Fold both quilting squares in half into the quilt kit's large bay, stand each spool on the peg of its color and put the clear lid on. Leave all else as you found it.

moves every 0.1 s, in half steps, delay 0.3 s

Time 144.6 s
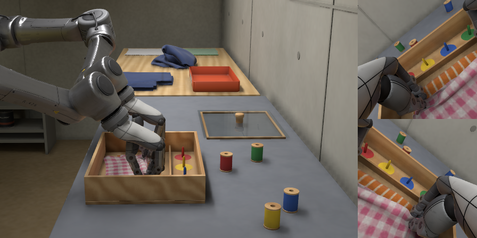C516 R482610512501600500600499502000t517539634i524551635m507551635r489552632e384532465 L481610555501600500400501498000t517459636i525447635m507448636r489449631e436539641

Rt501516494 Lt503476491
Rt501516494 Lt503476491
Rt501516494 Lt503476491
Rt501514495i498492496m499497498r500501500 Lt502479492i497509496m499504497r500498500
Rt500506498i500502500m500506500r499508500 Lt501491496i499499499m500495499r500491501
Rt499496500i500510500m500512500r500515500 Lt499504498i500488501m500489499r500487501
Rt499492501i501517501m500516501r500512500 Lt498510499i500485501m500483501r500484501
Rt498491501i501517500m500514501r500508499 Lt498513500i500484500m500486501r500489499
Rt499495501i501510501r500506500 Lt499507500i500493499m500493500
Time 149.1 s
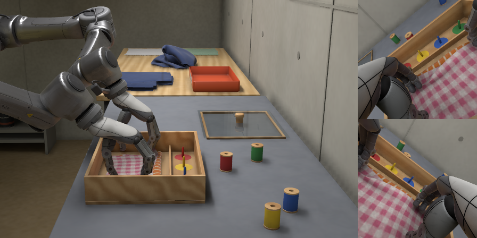C516 R471606512511599500599489501050t513518634i525584635m506584635r489584631e373530461 L471606555489599500401489499044t514479634i525419635m507419635r489418631e436535643

R497476503 L496480501500500497500
hold
hold
L494508503501500496500t500502500i500499500m500499500r500499500
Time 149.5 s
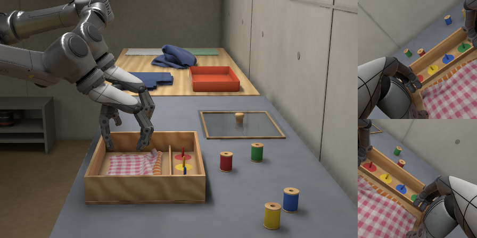C516 R469588511501600500600499501050t513518634i525584635m506584635r489584631e370522462 L469588555501600500400501499044t514479634i525419635m507419635r489418631e434524644

L493518504500500492500t499505500i500495500m500495500r500495500
L494524506499500493500t499508500i500492500m500492500r500492500
L496526504499500493500t498510500i500490500m500490500r500490500
L496526504500500492500t499508500i500492500m500492500r500492500
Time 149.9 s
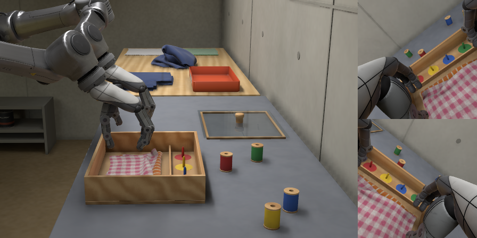C516 R470588511501600500600499501050t513518634i525584635m506584635r489584631e371522462 L469589555502600500400502499045t514479634i525419635m507418635r489418631e434524643

L494526503500500492500
L494526503500500494500
L494528503500500494500
R499498501 L493530504500500494500e500516492
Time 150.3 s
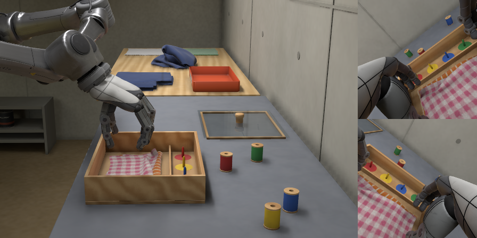C516 R470588512501600500600499501050t513518634i525584635m506584635r489584631e371522462 L469595555508600500400508499066t512490634i525408635m507408635r489407631e435527643

L493532504
L491534503
L493534501
L494530503
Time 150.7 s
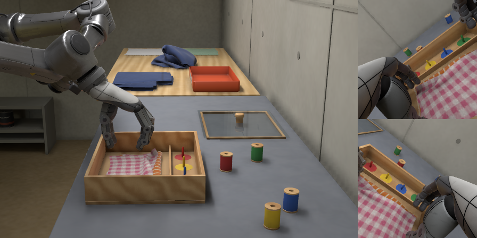C516 R470588511501600500600499501050t513518634i525584635m506584635r489584631e371522462 L468602555512599500401512499069t512491634i525406635m507406635r489406631e435531642

L494522503
L496516501
L497510503
L499504501
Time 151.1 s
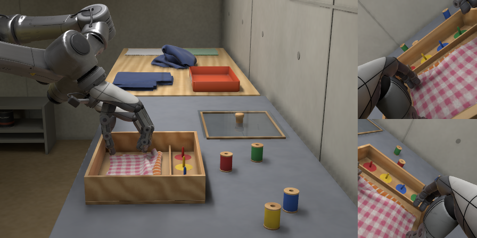C516 R470588511501600500600499501050t513518634i525584635m506584635r489584631e370522462 L467609556512599500401512499069t512491634i525406635m507406635r489406631e436536641

hold
L499502501500500497500
Lt500501500
hold
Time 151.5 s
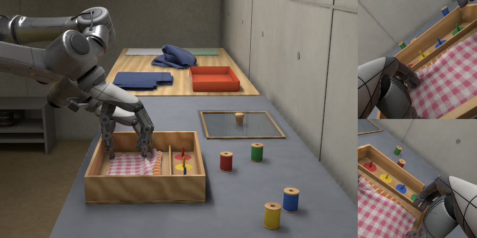C516 R470588511501600500600499501050t513518634i525584635m506584635r489584631e370522462 L466612555512599500401512499069t512491634i525406635m507406635r489406631e436537641

hold
L501502504
L504502507
L507502510
L507502510
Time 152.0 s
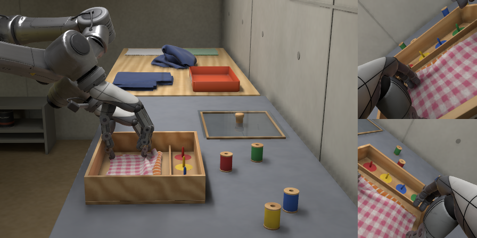C516 R470588511501600500600499501050t513518634i525584635m506584635r489584631e371522462 L467612555513599500401513499069t512492634i525406635m507406635r489406631e436537641

L508502509e500498500
L508500509
L508500509t500498500
L510498507t500497501
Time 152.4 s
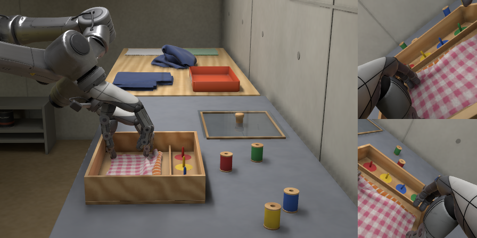C516 R470588511501600500600499501050t513518634i525584635m506584635r489584631e371522462 L468612557513599500401513499071t511494634i525406635m507406635r489406631e436538642

L510496507
L510496507
L510496507t500499500i500501500r500501500
L508496506t500496499i500503500m500502500r500505500
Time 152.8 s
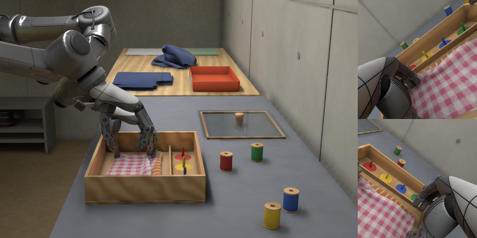C516 R470588511501600500600499501050t513518634i525584635m506584635r489584631e371522462 L470611558513599500401513498070t512492634i525406635m507406635r489406631e436537643

L506494503t500491499i500506500m500503500r500506500
L501490501t500488499i499508500m500505500r500506500
L500476500t500492500m500505500r500506500
L499458499499500501500t500493500i500507500m500506500r500507500
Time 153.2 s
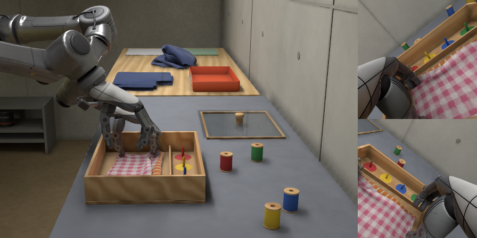C516 R470588511501600500600499501050t513518634i525584635m506584635r489584631e371522462 L473611559513599500401513499065t512489634i525408635m507407635r489408631e436537644

L493442496500500506500t500488498i500510499m500508499r500507500e494464497
L487432490501500510500t500501500i501502500m500501500r500501500e492460491
L483420486500500514500i500499500m500502500r500501500e490458490
L480420485500500517500m500502501e489458488
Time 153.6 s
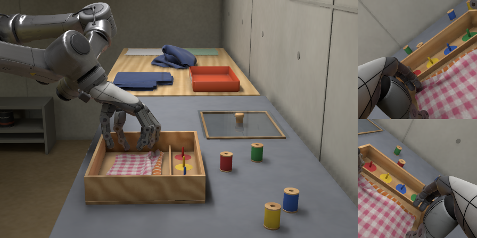C516 R470588511501600500600499501050t513518634i525584635m506584635r489584631e371522462 L473605558512599500401512498046t514478634i524417635m507414635r489417631e436534645

L486448491500500511500e492474491
L494480497e496492493
hold
hold
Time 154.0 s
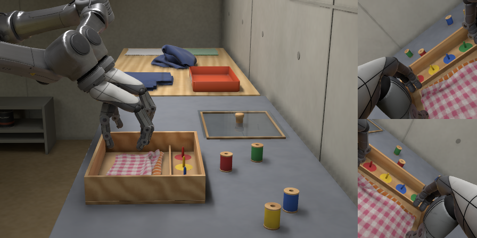C516 R470588511501600500600499501050t513518634i525584635m506584635r489584631e370522462 L469589555502600500400502499045t514480634i525419635m507417635r489418631e434524644

hold
Rt499497500i500504501m500501500r500499500
Rt498489501i500511502m500509501r499484494 L497498503
Rt497479500i500521501m500519501r499464474
Rt496477498i500520499m500524500r500462453
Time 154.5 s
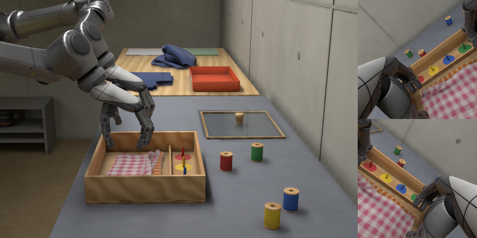C516 R470588511501600500600499501050t513518634i525584635m506584635r489584631e371522462 L469588555501600500400501498045t514480634i524418635m507419635r489419631e434523643

Rt497483498m500519499r498479452
Ri501508498r501494471
hold
Rr501500494
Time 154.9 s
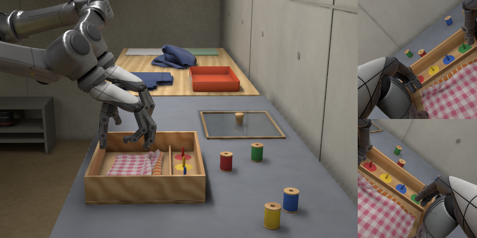C516 R470588511501600500600499501088t510499635i525604637m506602637r488548604e370522462 L469588555501600500400501498045t514480634i524418635m507419635r489419631e434523643

R499498504500496500500t500503501i500497501m500499500r501501496 L496498510
R503496514501484499500t501507501i500493501m500495500 L492492549
R507496524503470497500t502510501i500490501m500492500 L488488592
R509494530503464497500t502511500i500490500m500490500 L485486611e509482602
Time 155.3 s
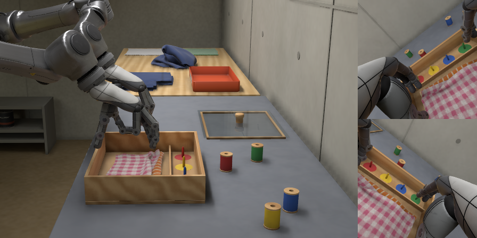C516 R470588511501600500600499501104t509490633i526612635m506612636r489542574e370522462 L469588555501600500400501498045t514480634i524418635m507419635r489419631e434523643

R511494528501464499500t501509499i500491499m500489499 L484486613500500503500e502480603
R509496527503464497500t501508500i500491499m500489500 L485484611e497484603
R509498527503462497500t501509500i500491500m500489500 L485486611e491490606
R509496527503462497500t502510500i500490500m500490500 L482486611e484490604
